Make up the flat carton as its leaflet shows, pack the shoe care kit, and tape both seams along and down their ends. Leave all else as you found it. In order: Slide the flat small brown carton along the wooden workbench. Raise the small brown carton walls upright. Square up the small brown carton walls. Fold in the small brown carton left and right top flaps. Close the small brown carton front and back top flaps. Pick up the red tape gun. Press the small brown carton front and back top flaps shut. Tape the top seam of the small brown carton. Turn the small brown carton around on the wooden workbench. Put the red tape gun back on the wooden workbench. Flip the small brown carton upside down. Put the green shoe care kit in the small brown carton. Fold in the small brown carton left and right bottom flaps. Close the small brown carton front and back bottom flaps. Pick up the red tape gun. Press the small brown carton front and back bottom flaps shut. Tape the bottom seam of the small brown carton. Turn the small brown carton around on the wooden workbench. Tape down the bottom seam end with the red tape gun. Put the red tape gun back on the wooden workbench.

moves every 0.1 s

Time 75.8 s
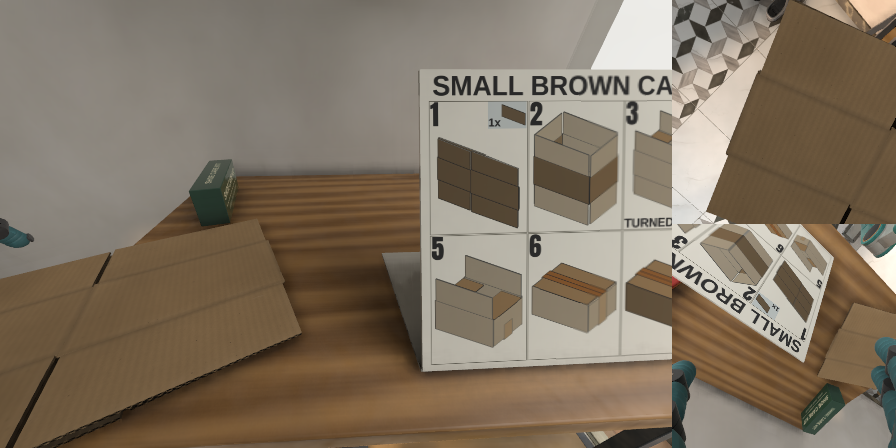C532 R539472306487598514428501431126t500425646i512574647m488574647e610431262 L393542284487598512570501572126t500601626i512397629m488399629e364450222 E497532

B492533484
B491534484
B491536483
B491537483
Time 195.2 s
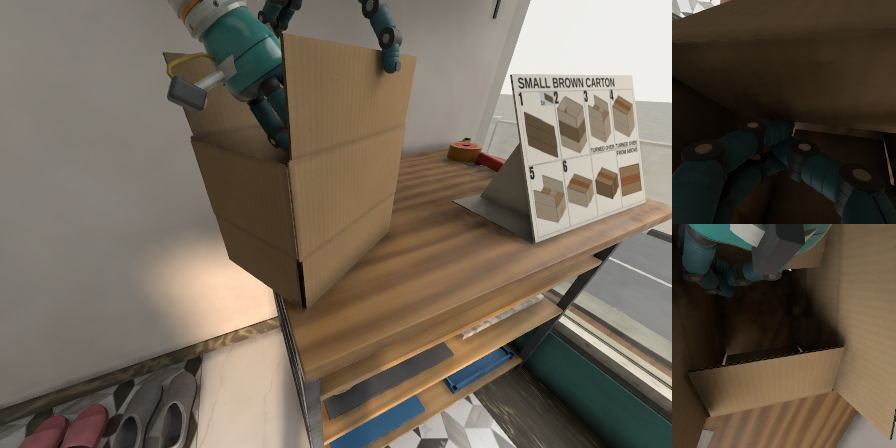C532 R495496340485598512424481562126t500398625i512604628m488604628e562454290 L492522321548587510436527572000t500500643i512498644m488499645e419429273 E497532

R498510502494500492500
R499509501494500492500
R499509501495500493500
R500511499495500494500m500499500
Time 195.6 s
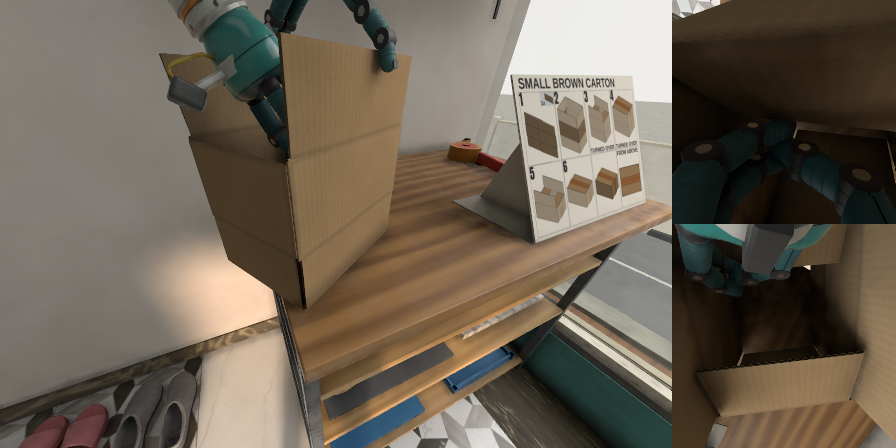C532 R494499340495600504422494563126t500398625i512607625m488607625e552454289 L492522321548587510436527572000t500500643i512498644m488499645e419429273 E497532

R502513498495500493500i500497503m500499501
R502512498i500495505m500495505 Lm500517491
Ri500492508m500491509 Lt500481488i500514493
Ri500488512m500488512 Li500513493m500516491
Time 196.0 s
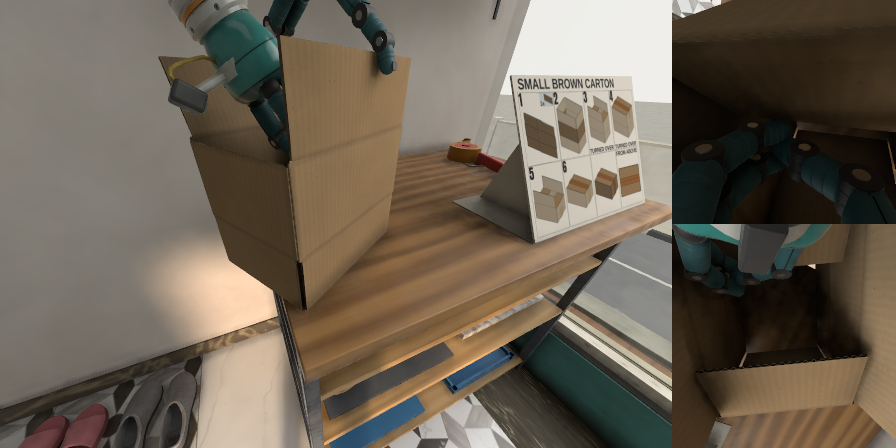C532 R494500340497600503422496563126t500398625i512611620m488611620e550454289 L492522321548587509436527572000t500500643i512498644m488499645e419429274 E497532

Ri500485515m500484515 Lt500483489
Li500512494m500515492
hold
R503511498
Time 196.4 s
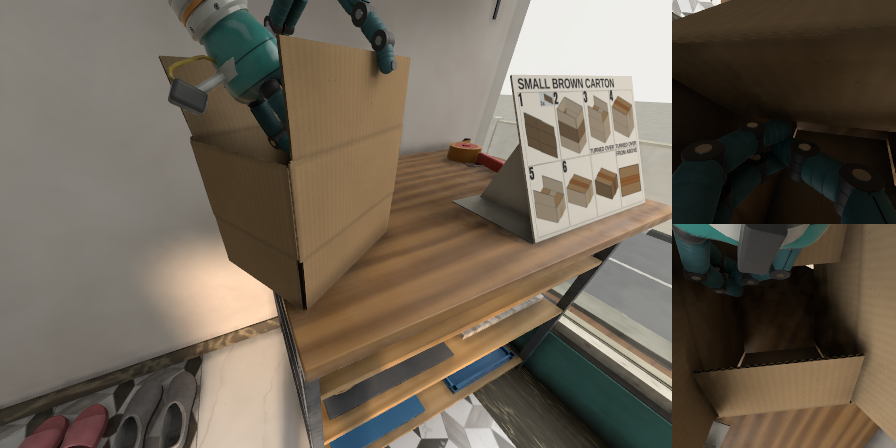C532 R494499340496600503422495563126t500398625i512609623m488609623e551454290 L492522321548587509436527572000t500500643i512498644m488499645e419429274 E497532

hold
hold
hold
hold
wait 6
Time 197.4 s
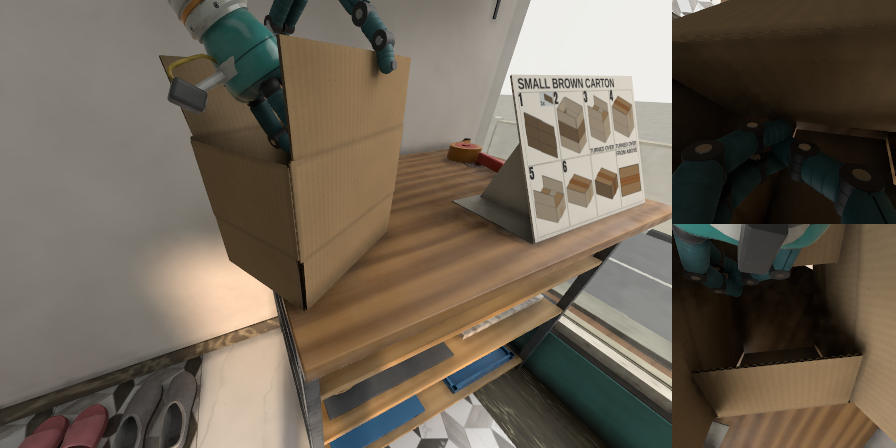C532 R494499340496600504422495563126t500398625i512608624m488608623e551454290 L492522321548587510436527572000t500500643i512498644m488499645e419429274 E497532

hold
hold
hold
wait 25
R503507498497500497500
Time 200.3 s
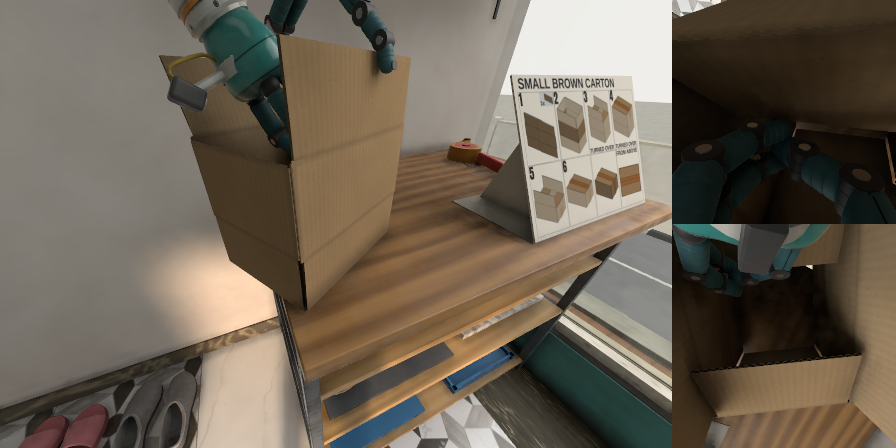C532 R494499340496600504422494563126t500398625i512607625m488607624e551454290 L492522321548587510436527572000t500500643i512498644m488499645e419429273 E497532

R504501497500500501500 L499499501
R504497497502499503500e516496501 L498490498
R504494498503499504500i500505495m500500499 L497479495
R507492500503500503500i500507494m500505495 L496475494
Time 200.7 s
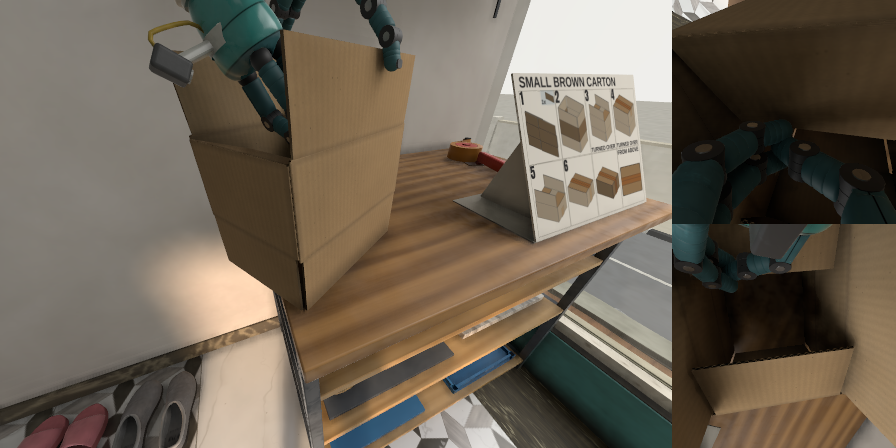C532 R496496339488599510423485562126t500398626i512601631m488599631e560453290 L491515320548587510436527572000t500500643i512498644m488499645e418425271 E497532

R511492503502500503500i500507494 L495475496
R512493505502500504500m500503498 L492477500499500501500
R513493505503500504500i500499500 L489479505498500503500
R514493505503500504500m500499501 L487479507498499503500
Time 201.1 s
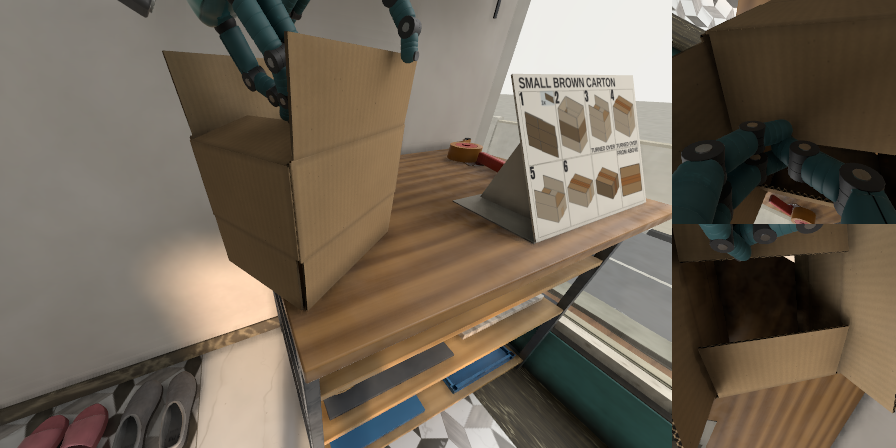C532 R501492341483597515424477561126t500399626i512603629m488605627e568452289 L487505320545589509435526571000t500500643i512498644m488499645e415420266 E497532

R513494505502500504500i500501499 L487478507499499503500
R508498503501500502500 L488478506499499503500
L488480506499499503500
R500502500500500500500i500502498 L492488503
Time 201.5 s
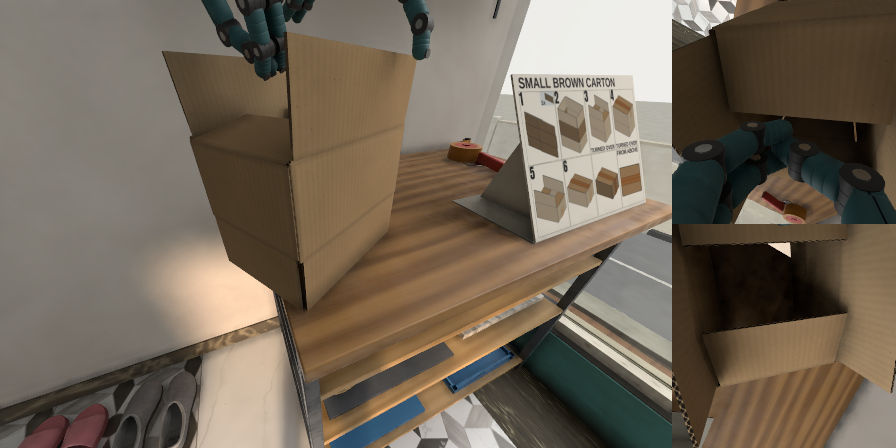C532 R504490342480597516425474560126t500399626i512603629m488604628e572453288 L482496323541591509433524570000t500500643i512498644m488499645e414417263 E497532

R500501500
hold
Ri500502498
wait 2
R500502501
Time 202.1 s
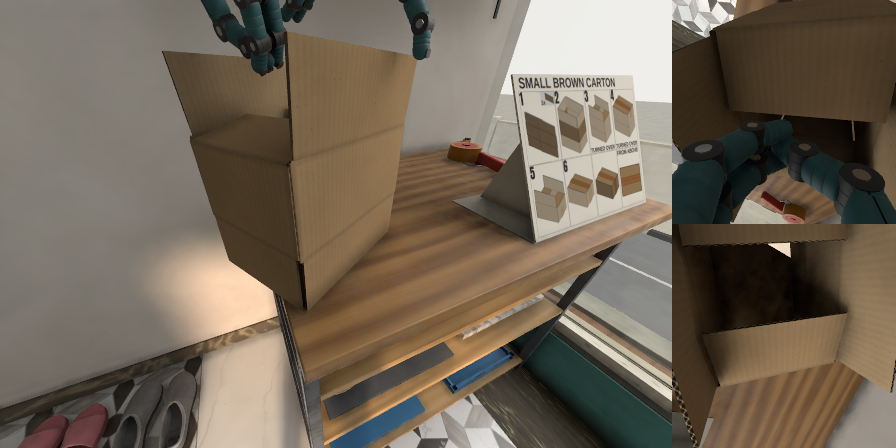C532 R504490342480597516425474560126t500399626i512602630m488604628e573453288 L482495323541591509433524570000t500500643i512498644m488499645e414416263 E497532

hold
R500502500
hold
hold
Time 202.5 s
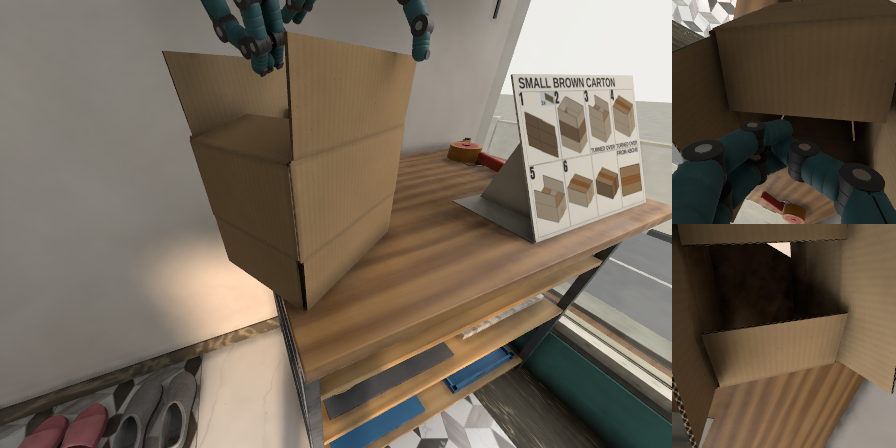C532 R504491342480597516425474560126t500399626i512602630m488604628e573453288 L482495323541591509433524570000t500500643i512498644m488499645e414416263 E497532

L494491503499500502500
L487483506499499503500t500493495i500503497m500505496
L483485510499498505500t500516502i500485502m500485501
L479493512498498507500t500531502i500476502m500475501
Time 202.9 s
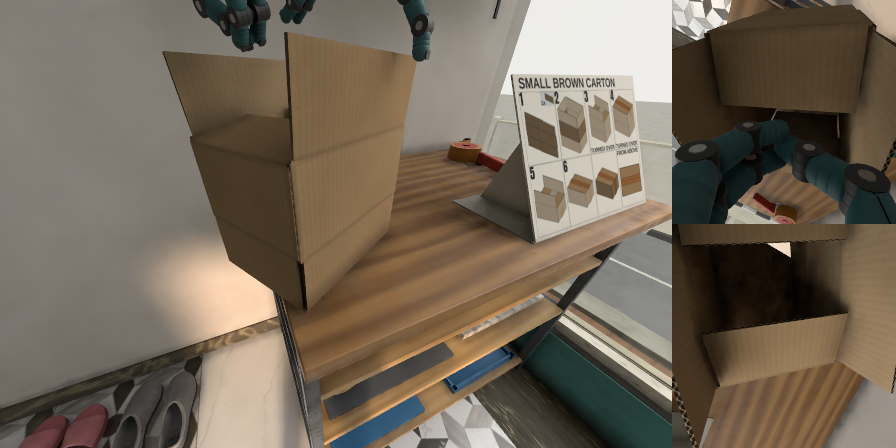C532 R504491342480597516425474560126t500399626i512602630m488604628e573453288 L476490326536593508430521569000t500507643i512491645m488493645e414415262 E497532

L478496513498498508500t500529503i500471503m500470502
L477496513498498507500t500522501m500478501
L478495513498498507500i500489500
L478496513498498508500
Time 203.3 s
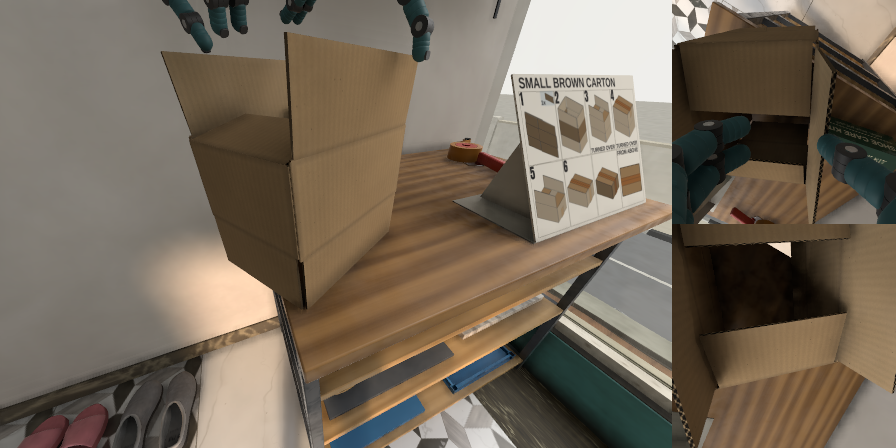C532 R504491342480597516425474560126t500399626i512602630m488604628e573453288 L466488331525597506426515566050t500534646i512467647m488467647e416415263 E497532

L478497513498498508500
L479497513498498507500e505507507
L487498508499498505500
hold
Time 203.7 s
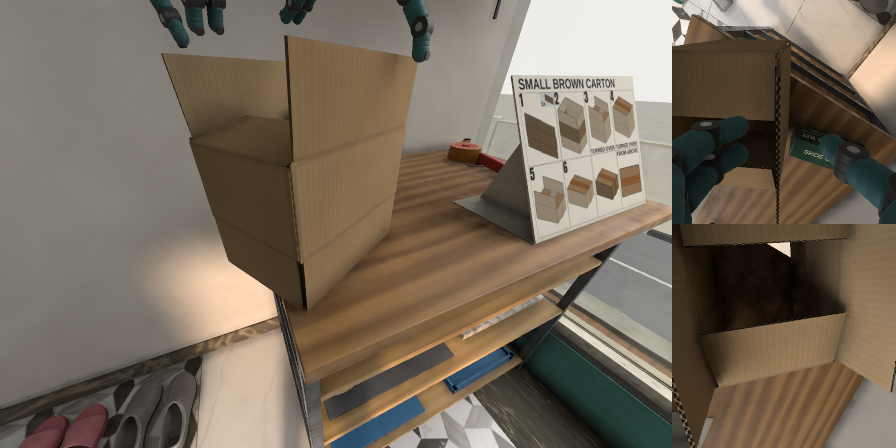C532 R504491342480597516425474560126t500399626i512602630m488604628e573453288 L459487335517598505423510564052t500535645i512466647m488466647e418417265 E497532

hold
hold
hold
hold
L501508500
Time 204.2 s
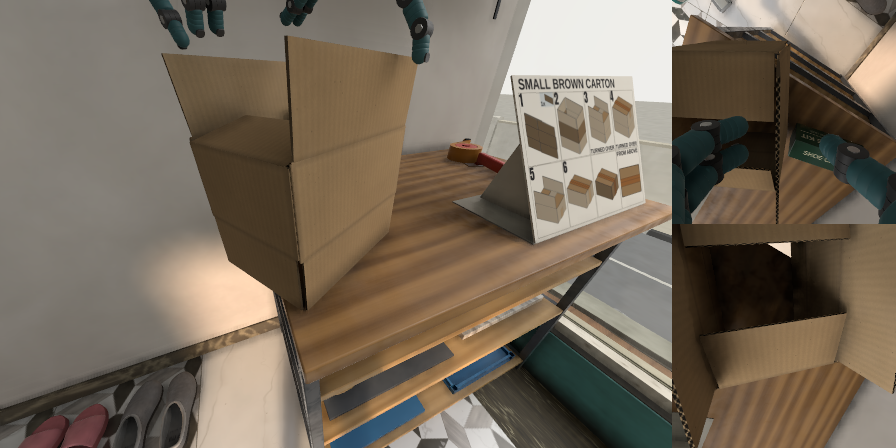C532 R504491342480597516425474560126t500399626i512602630m488604628e572453288 L459487335517599505423510563052t500535645i512466647m488466647e419417265 E497532

L503515500
L504519500
L505518501
L505518500
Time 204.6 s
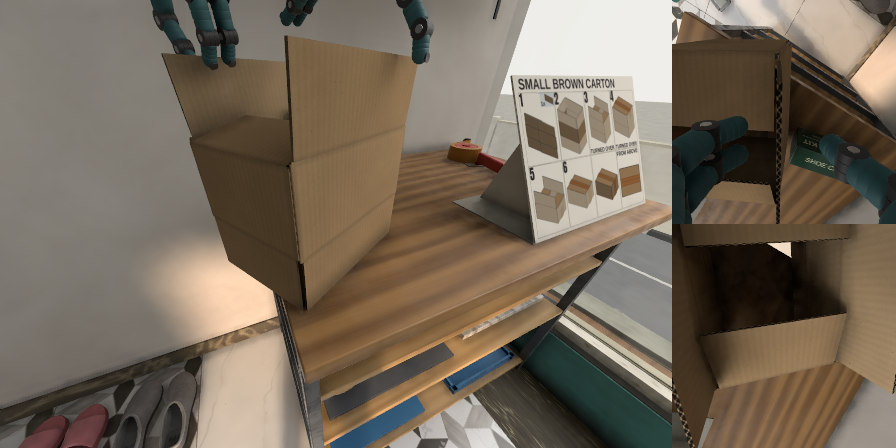C532 R504491342480597516425474560126t500399626i512602630m488604628e572453288 L460495336516599505423510563052t500535645i512466647m488466647e419420267 E497532

L505518500
L504520500
L504522501
L504523500
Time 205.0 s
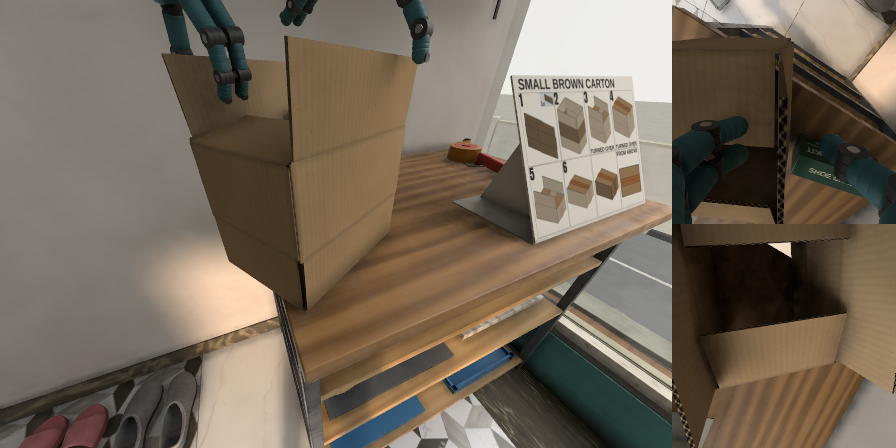C532 R504491343480597516425474560126t500399626i512602630m488604628e572453288 L462504336517599505423510563052t500535645i512466647m488466647e420423270 E497532

L504522500
L504522500
L505520500
L503513499
